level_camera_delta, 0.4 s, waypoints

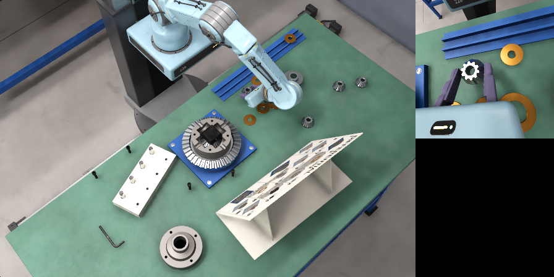R 109 1413 1004, -52 61 59, 75 0 66, 44. Base. Camera 1453, -3 87 49, 100 4 0

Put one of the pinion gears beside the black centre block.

R480421443459500464490
